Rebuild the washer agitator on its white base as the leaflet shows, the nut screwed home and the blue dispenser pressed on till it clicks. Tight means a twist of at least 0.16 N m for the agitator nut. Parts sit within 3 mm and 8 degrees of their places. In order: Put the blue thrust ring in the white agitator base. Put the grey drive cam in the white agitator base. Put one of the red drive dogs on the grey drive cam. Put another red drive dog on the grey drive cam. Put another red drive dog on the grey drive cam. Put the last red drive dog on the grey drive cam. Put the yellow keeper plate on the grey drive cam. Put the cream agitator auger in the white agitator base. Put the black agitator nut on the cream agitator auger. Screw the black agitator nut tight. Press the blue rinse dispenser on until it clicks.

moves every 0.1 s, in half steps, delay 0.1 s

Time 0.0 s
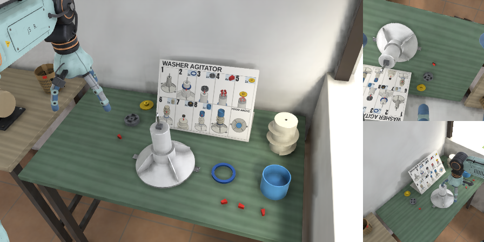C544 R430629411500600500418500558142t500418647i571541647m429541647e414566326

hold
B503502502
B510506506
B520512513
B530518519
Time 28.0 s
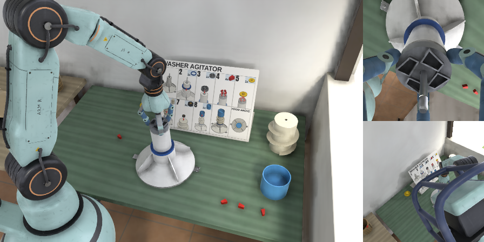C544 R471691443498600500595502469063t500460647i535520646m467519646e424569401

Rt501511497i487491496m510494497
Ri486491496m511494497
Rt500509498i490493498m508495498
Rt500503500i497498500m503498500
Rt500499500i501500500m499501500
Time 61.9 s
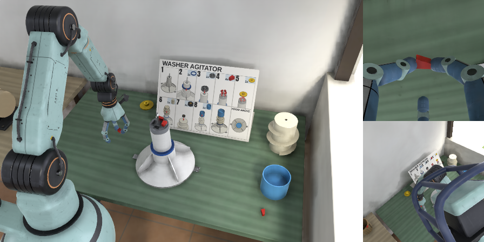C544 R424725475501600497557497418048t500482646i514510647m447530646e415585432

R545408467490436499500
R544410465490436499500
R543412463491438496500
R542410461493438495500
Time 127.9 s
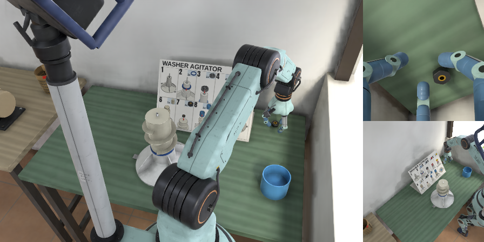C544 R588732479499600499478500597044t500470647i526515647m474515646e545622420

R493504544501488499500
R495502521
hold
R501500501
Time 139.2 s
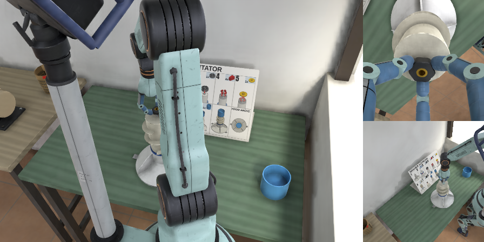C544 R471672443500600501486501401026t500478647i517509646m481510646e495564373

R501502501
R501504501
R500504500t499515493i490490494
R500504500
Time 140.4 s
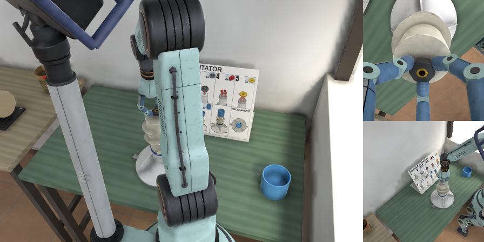C544 R472674443500600501486501401026t500478646i517509646m481510646e495564374

R499504501
R500504500
R500506500
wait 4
R500504500
hold
R500500500
hold
hold
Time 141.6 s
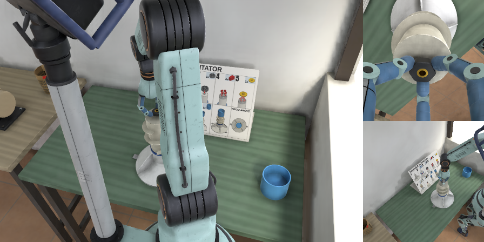C544 R472674443500600501486501401026t500479646i517510646m481510646e495564374

Ri491489495m513489493
hold
R500502500500522500500
R500502500500566500500
R500502500500598500500
R499502499500610500500
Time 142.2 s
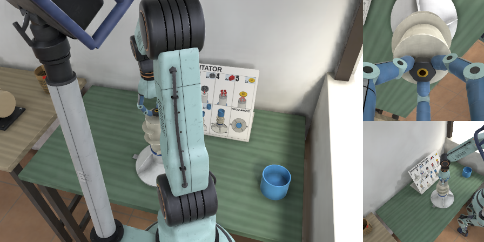C544 R471675443500600501455501411026t500479646i518509646m481511646e495564374

R499502499500612500500
R499502499500612500500t499515493i489491494m512488493
R499502499500612500500
R499502499500612500500
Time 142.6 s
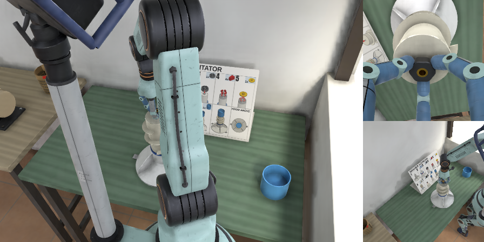C544 R471675443501600501403501475026t500478646i518509646m481510646e495564374

R499502499499612501500
R499502499499612501500
R499502499500612500500
R499502499500612500500
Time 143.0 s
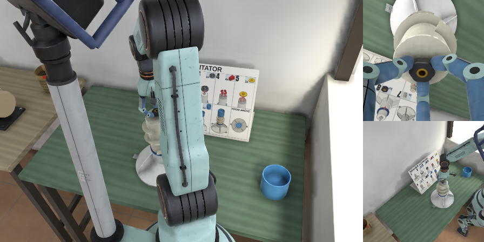C544 R471675443501600500417501556026t500478646i517509646m481510646e495565374

R499502499500612500500
R499502499500612500500
R497502500500612500500
R497502500499610501500i491490495
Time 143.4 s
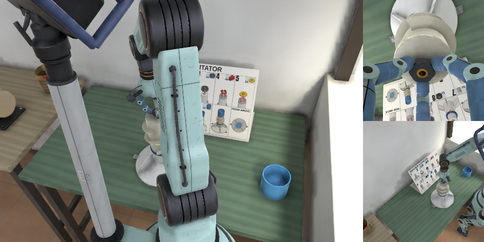C544 R471675443501600499488501599026t500479646i517510646m481510646e495565375

R499502499500610503500
R499502499500612500500
R497502500500614500500
R497502500500612500500
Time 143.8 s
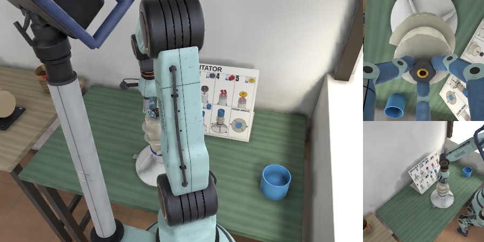C544 R471675444500600499566501575026t500479646i517510646m481511646e495565375

R499502501500610500500
R499502501500610500500
R499502501501612501500
R499502501501612501500
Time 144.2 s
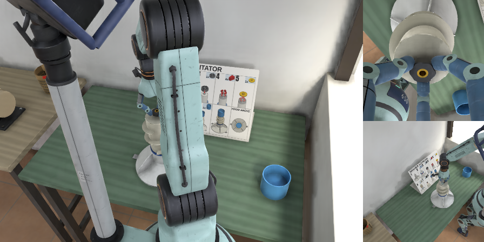C544 R472675443499600499600501500026t500479646i517510646m481511646e495565374

R497502500500612500500
R499502501500610500500
R499502501500592500500
R499502501500546500500
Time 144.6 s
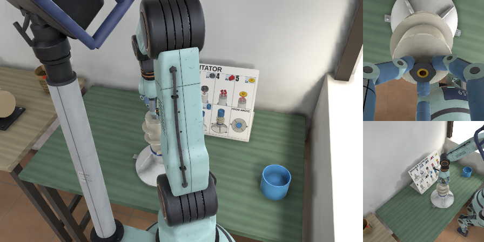C544 R472675443499600500567501426026t500479646i518510646m481511646e495565374

R499502501500512500500
hold
hold
Rt500508497i495495497m507493496
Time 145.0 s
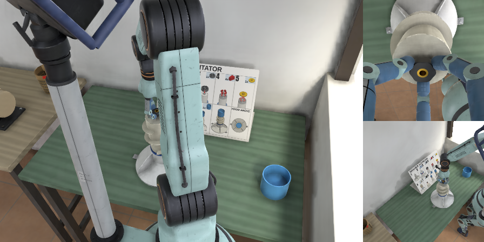C544 R472675443499600500558501418028t500478646i518510646m481511646e495565374

Rt500501500i499499500m501499500
Rt500498500i502501500m498501500
Rt500496500i503502500m496502500
Rt500491500i510505500m492504500
Rt500488500i513507500m489506500
Rt500492500i509505500m493504500
Ri504503500
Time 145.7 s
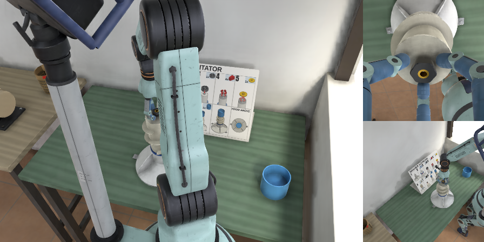C544 R472675443499600501558501418048t500468646i528516647m472516646e495565374

hold
hold
R500500500500478500500
R500500500500432500500
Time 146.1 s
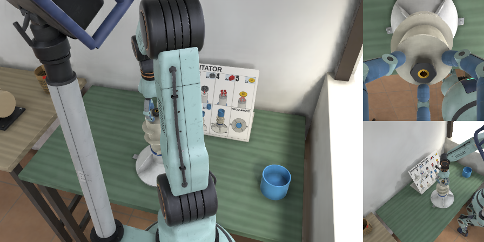C544 R472675443499600501563501422052t500466646i530517647m470517646e495565374

R500500500500398500500
R500500500500388500500
R500500500500384500500
R501500501500384500500
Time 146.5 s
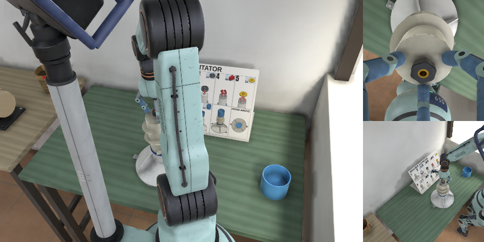C544 R471675443499600500600501494052t500466646i530517647m470517646e495565375

R501500501500386500500
R500500500500386500500
R499500501501388499500
R499500501501386499500
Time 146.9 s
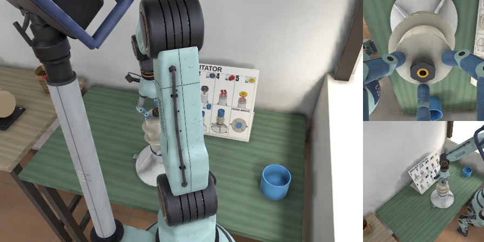C544 R472675444500600500570500572052t500466646i530517647m470517646e495565375

R500500500500384500500
R500500500500388500500
R500500500500388500500
R500500500500386500500
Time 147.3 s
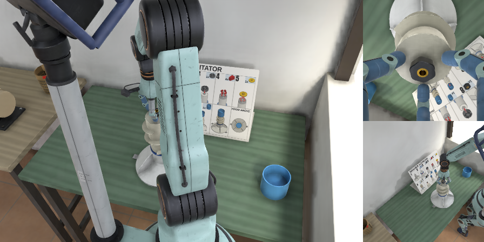C544 R471675444500600500490500599052t500466646i530517647m470517646e495565375

R500500500500384500500
R500500500500386500500
R501500499500386500500
R501500499499386499500
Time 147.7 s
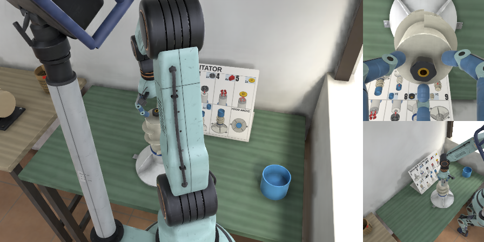C544 R472675444500600501417499556052t500466646i530517647m470517646e495565374

R500500500499386499500
R499500501500386500500
R500500500500386500500
R500500500500386500500
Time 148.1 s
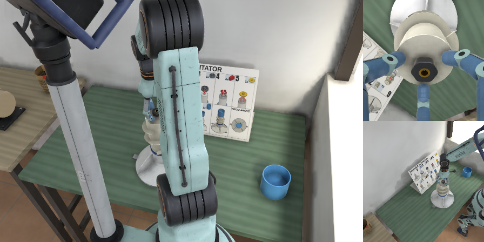C544 R472675444500600500404500472052t500466646i530517647m470517646e495565375

R500500500500386500500
R500500500500386500500
R500500500500408500500
R500500500500452500500
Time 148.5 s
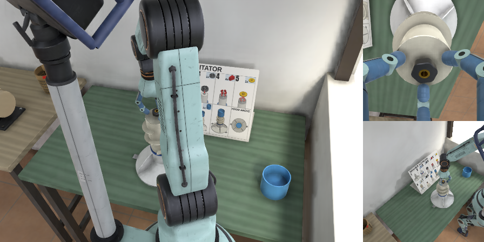C544 R472675444500600500453500411052t500466646i530517647m470517646e495565375

hold
hold
R500500500501500501500t500504500i496498500m504498500
hold
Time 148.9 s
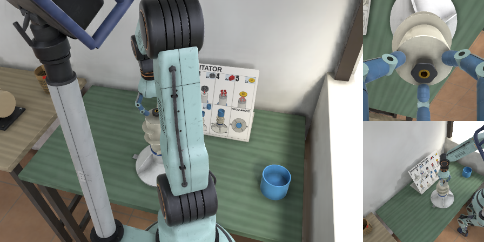C544 R472675444500600500459500409051t500467646i529517647m471517646e495565374

R500500500500500500500t500504500i496498500
Rt500504500i496497500m504498500
Rt500504500i496497500m504498500
Rt500504500i496498500
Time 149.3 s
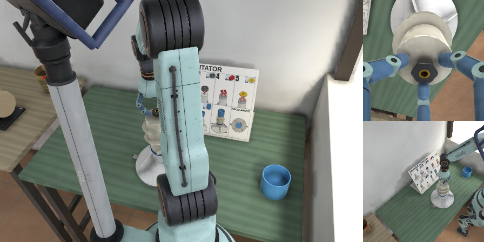C544 R472675444500600500459500409040t500472646i524514647m476514646e495565374

Rt500504500i496498500m504498500
Rt500504500i496498500m504498500
Rt500504500i496498500m504498500
Rt500504500i496498500m504498500
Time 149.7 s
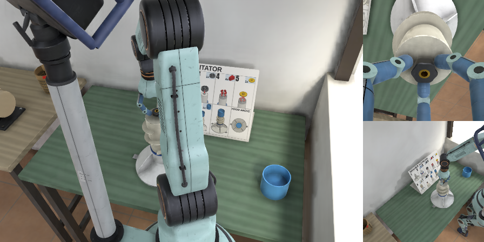C544 R472675444500600500459500409031t500477646i520512647m480512646e495565375

Rt500504500i496497500m501499500
Rt500501500i496498499m503498499
Rt500508496i488493494m511493494
R500500500t500514493i481489488m519489489
Rt500516492i479488487m522488488
Rm521489489
